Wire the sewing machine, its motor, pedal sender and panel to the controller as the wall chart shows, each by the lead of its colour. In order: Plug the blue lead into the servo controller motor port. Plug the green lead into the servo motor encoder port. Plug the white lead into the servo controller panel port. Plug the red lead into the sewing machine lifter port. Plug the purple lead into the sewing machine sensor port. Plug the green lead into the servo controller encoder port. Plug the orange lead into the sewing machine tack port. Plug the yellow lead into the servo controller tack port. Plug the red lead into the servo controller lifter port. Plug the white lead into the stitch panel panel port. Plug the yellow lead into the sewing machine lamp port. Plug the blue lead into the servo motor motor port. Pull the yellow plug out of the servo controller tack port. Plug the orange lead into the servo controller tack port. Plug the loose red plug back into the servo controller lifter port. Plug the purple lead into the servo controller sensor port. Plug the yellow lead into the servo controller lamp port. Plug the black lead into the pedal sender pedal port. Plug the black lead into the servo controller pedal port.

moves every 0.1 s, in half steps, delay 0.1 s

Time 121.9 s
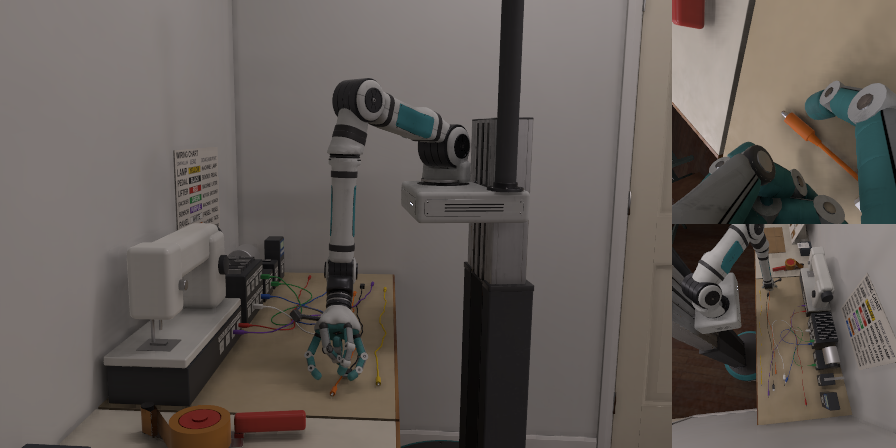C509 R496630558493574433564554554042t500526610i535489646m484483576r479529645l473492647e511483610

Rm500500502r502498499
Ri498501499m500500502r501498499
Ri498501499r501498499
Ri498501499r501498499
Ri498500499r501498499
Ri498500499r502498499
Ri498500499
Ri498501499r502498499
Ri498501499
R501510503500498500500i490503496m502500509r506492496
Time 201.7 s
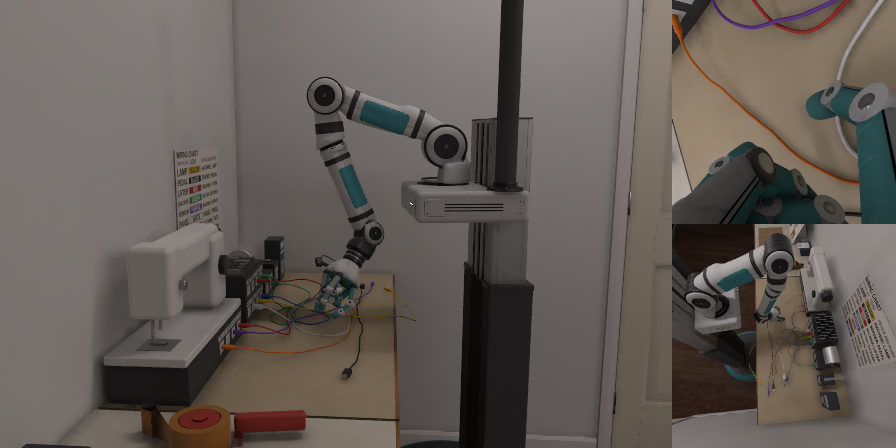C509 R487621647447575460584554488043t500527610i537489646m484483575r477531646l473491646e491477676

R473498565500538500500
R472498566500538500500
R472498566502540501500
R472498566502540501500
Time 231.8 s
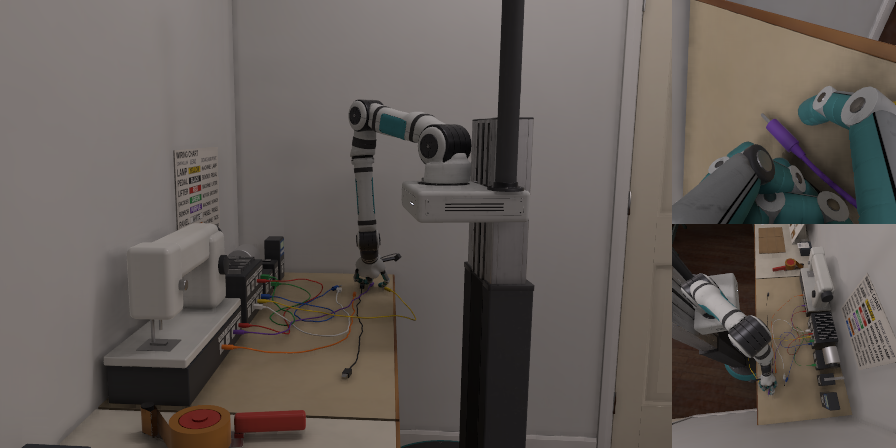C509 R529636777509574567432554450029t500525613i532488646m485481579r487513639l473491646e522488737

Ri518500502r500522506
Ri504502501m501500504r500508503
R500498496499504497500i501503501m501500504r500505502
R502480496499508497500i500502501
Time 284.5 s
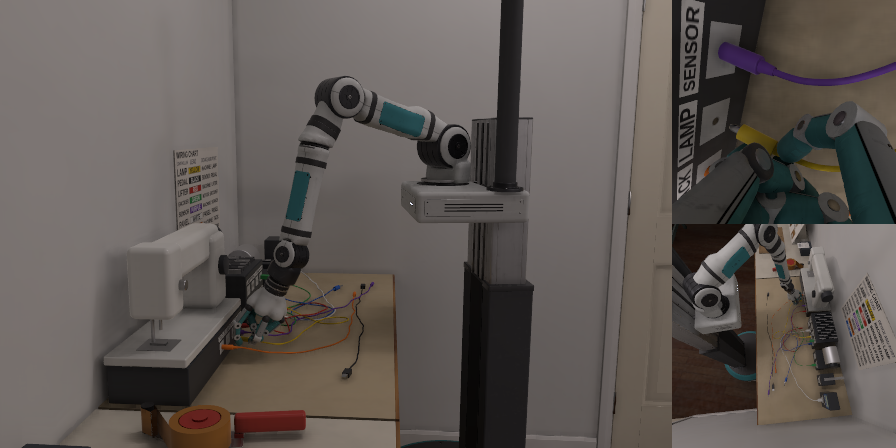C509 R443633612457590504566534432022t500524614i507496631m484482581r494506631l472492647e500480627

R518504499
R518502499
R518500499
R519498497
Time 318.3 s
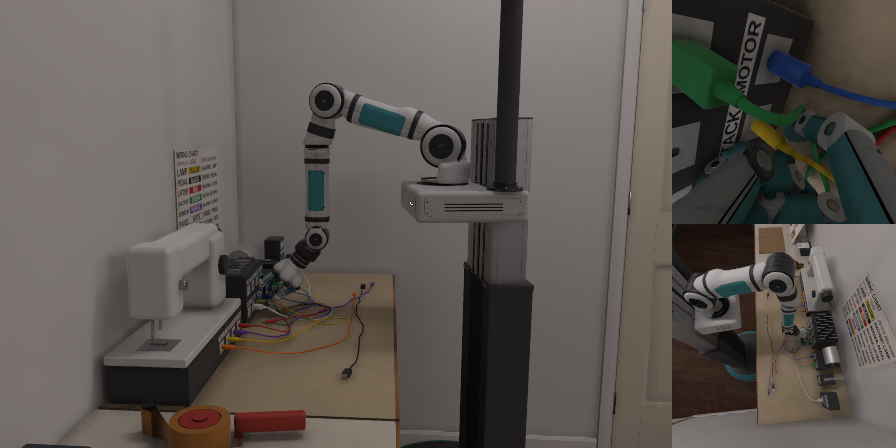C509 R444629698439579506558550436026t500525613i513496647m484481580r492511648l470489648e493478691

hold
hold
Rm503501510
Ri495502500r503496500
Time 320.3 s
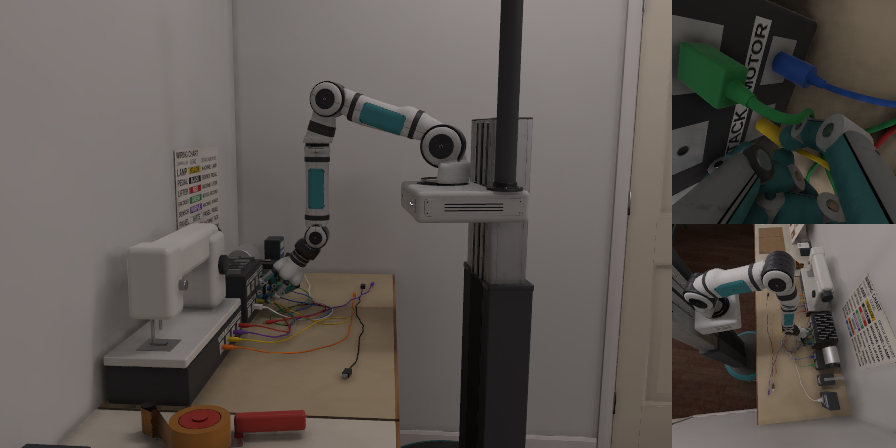C509 R444629698439579506558550436026t500525613i509497643m484481581r492510645l472491647e493478691

Rr499503501
hold
Rr501500501
hold
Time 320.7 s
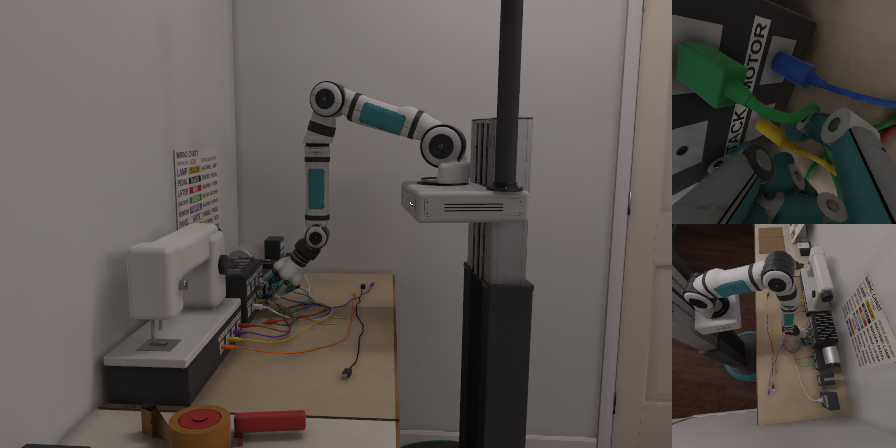C509 R444629698439579506558550436028t500525613i515495646m484481581r490514646l472491647e493478691

hold
R500506500i500500501
R497510501
R498508499
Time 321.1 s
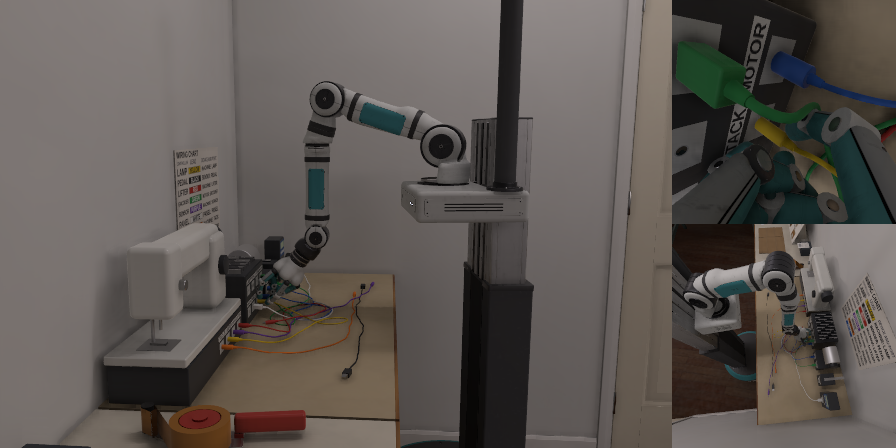C509 R444629698439579506558550436028t500525613i515495646m484481581r490513647l472491647e493478691

hold
hold
hold
Ri494503499r504495499
hold
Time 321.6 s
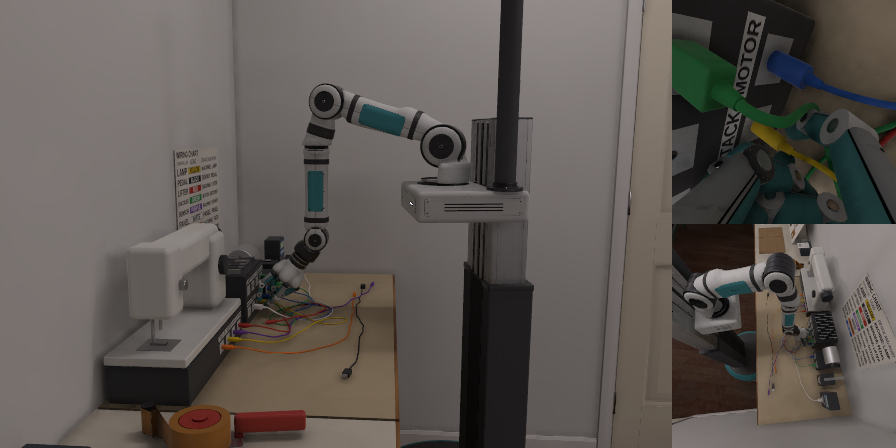C509 R444630697439579506558550436027t500525613i514495647m484481581r491512647l472491647e493480691

Ri493503497r504495498
Ri492503496r505493496
Ri491503495
Rr505493496
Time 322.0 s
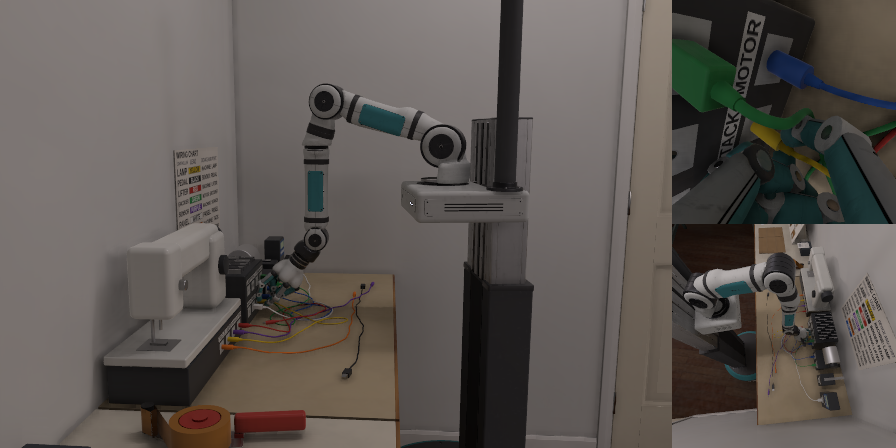C509 R444630697439579506558550436024t500525613i509497645m484481581r494508646l472491647e493480691

Ri492503495
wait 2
R504498502
R506498501
R511498500
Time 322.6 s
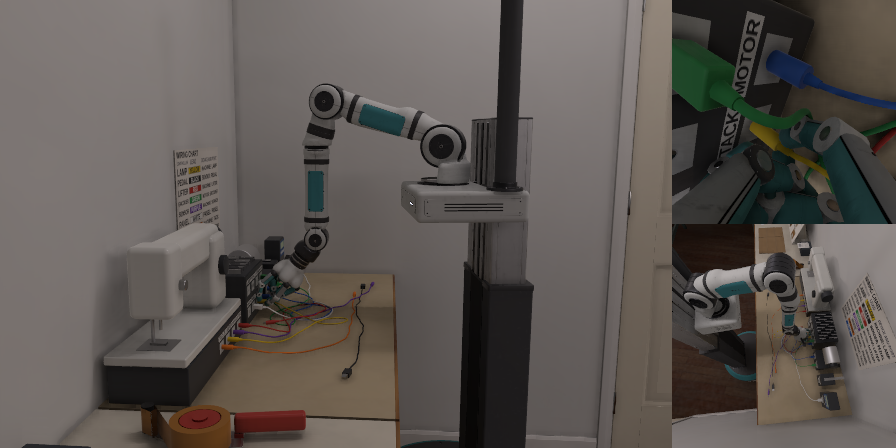C509 R444630697439579506558550436024t500525613i508497645m484481581r494508646l472491647e493480691

R513498499
R518498499
R522496499
R523496497
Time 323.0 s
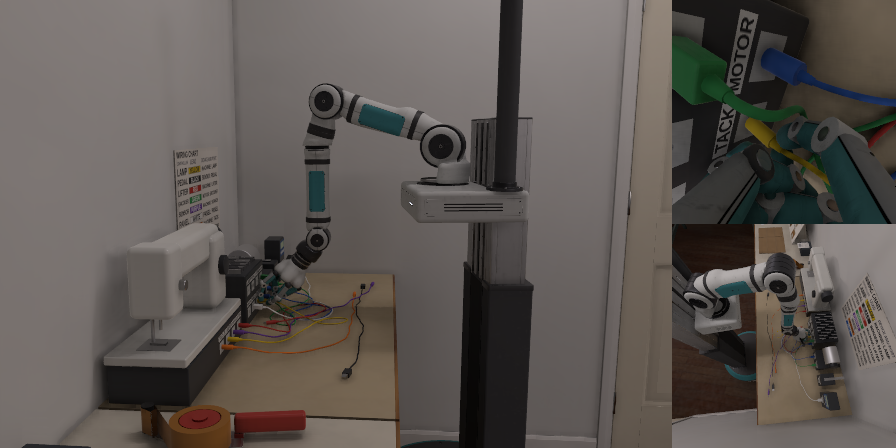C509 R446630697439579506558550436023t500525613i506496644m484481581r494506645l472491647e493479691

R523498497i495503497r504496497
R525498498i495503497
R525498498i495504496
hold
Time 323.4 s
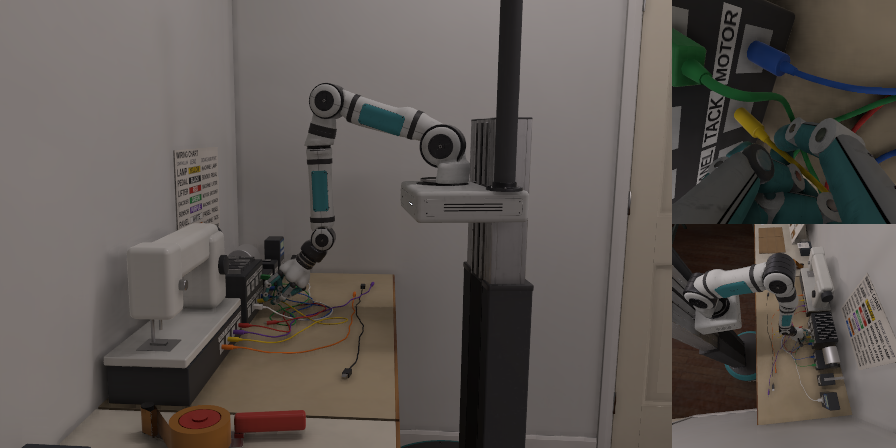C509 R450630697439579506558550436021t500525613i504496643m484481581r495504645l472491647e493479692

R510498498
hold
hold
Ri507500503r498505501
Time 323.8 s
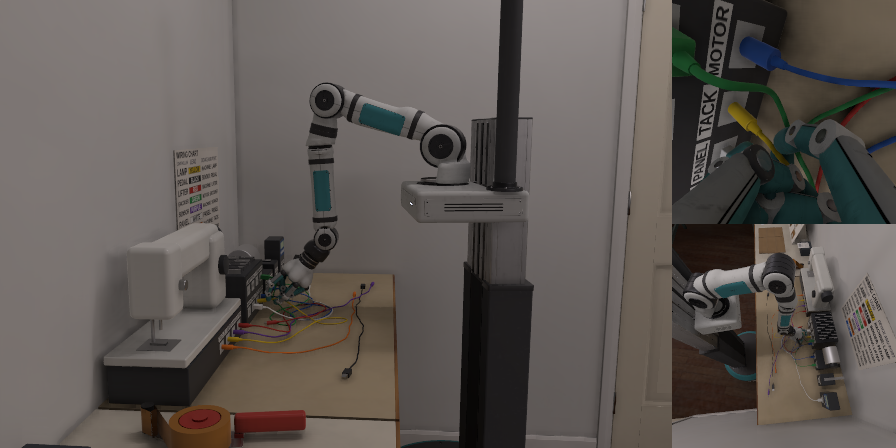C509 R451630697439579506558550436021t500525613i503497642m484481581r495504644l472491647e493479692

Ri505500501
Ri505500501
Ri505499500r497504500
Ri505499500r497504500
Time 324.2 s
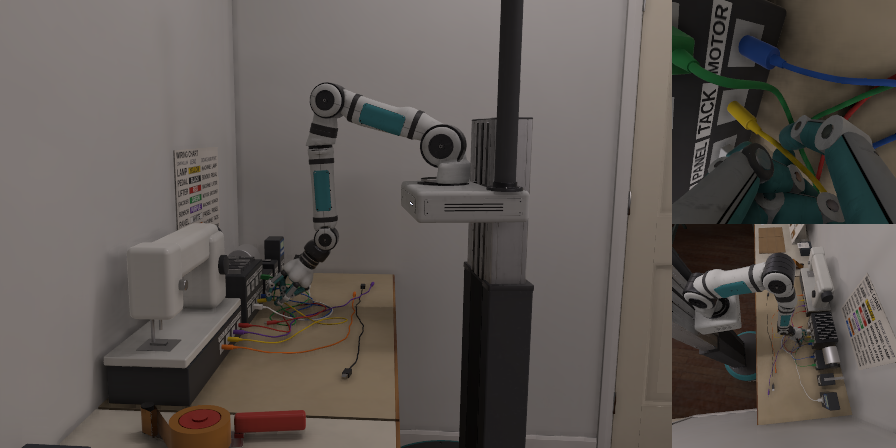C509 R451630697439579506558550436025t500525613i509497644m484481581r493509645l472491647e493479692

Ri505499500r497504500
Ri505498500r497504500
Ri505498500r497504500
Ri505498500r497504500
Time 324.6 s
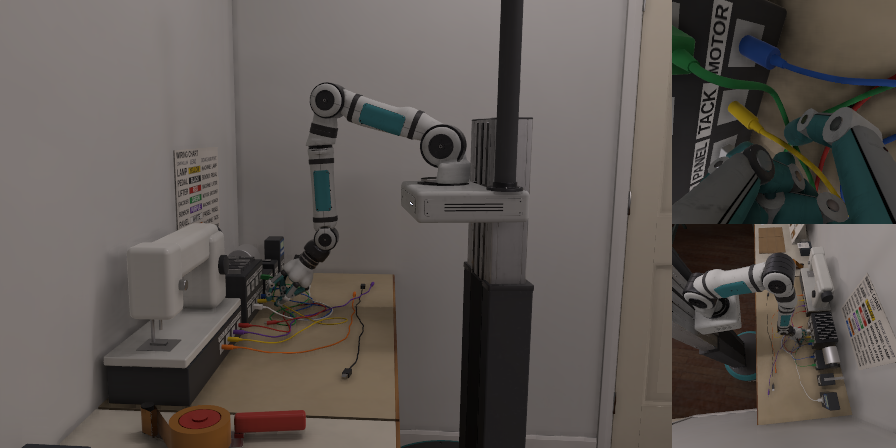C509 R451630697439579506558550436028t500525613i515495643m484481581r490514645l472491647e493479692

Ri505498500r497504500
Ri506498501r497504500
R502498501i507498502r497504500
R502496501i503499501m501500505r499502500
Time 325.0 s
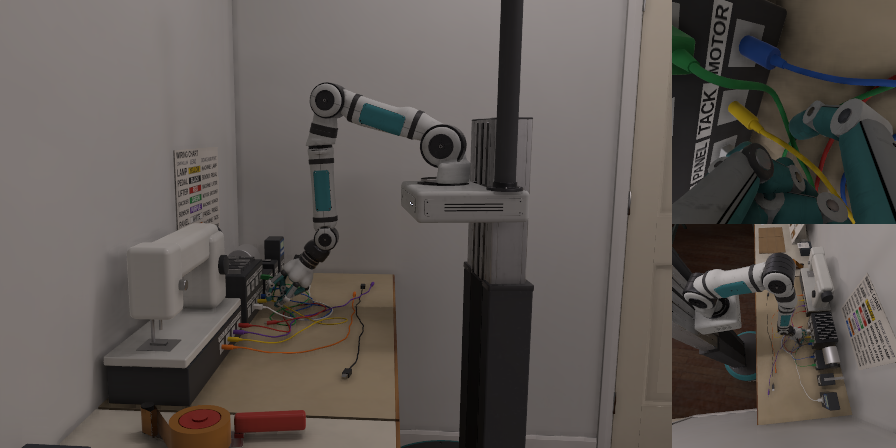C509 R451630697439579506558550436032t500524613i521493644m484481580r486519645l472491647e493479692

R500488500499498502500i503499500m501500504r499502499
R497478501499496502500i503499500m501500504r499502500
R493472501501496503500
R484470502500496504500i503499501r498503501
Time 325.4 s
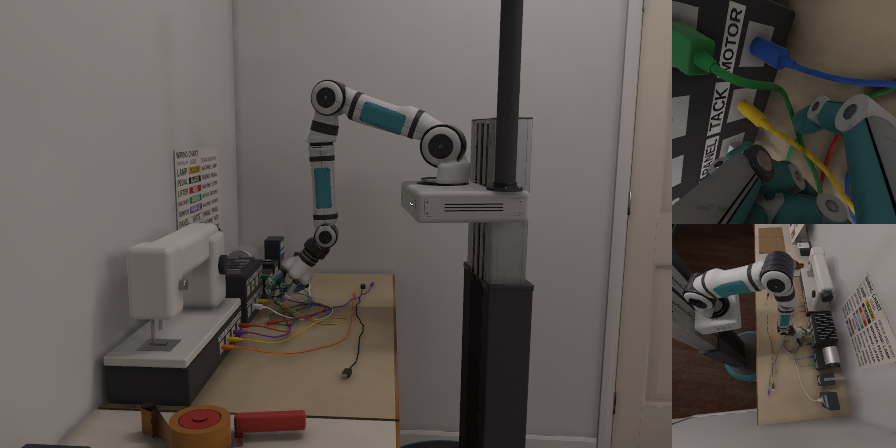C509 R450626697438578505559551437034t500525612i525492644m484481580r485521645l472491647e495476692

R478478501498496504500i504499501m501500504
R478488501499496502500r498502501
R480496500501496503500m501500504r498502500
R485498500i503499500r498502500
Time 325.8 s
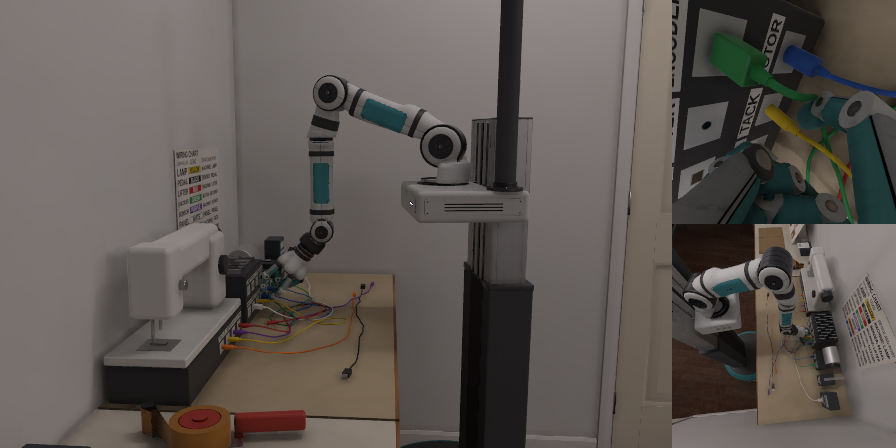C509 R446623697436577503560552439036t500525613i528491645m484481579r483523645l472491647e496474692

R493498501i503499500m501500504r498502500
Ri503499501r498503501
Ri504499501m501500504r498503501
Ri504499501r498503501
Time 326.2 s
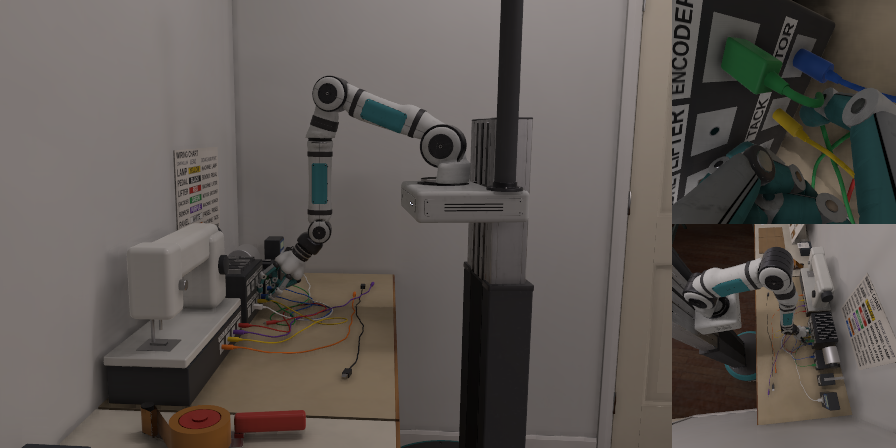C509 R445623697436577503560552439038t500525612i531490646m484481580r481526646l472491647e495474692

hold
Ri503499500r498503500
Ri498500501r501499501
hold
Ri496501499m501500504r503496499
Ri496501499
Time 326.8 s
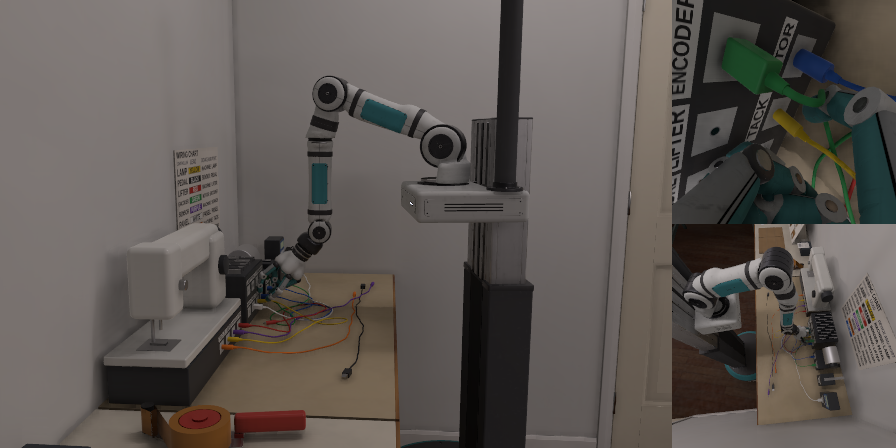C509 R444623697436577503560552439039t500525612i532490647m484481579r480527647l472491647e495474692

Ri496501499r503496499
Ri496501499r503496499
Ri496501498r503496498
Ri496501498r503496498
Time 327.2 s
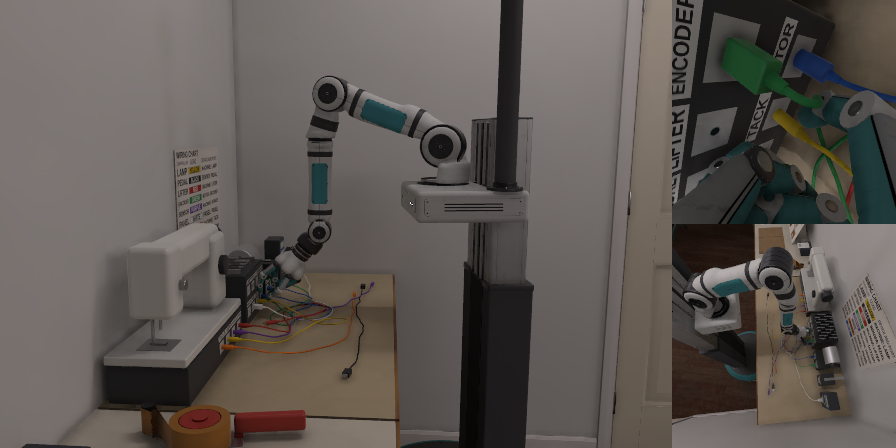C509 R444623697436577503560552439036t500525612i528491645m484481579r484522646l472491647e495474692

Ri496501498r503496498
Ri496501498r503497498
Ri496501498r503497498
Ri496501498r502497498
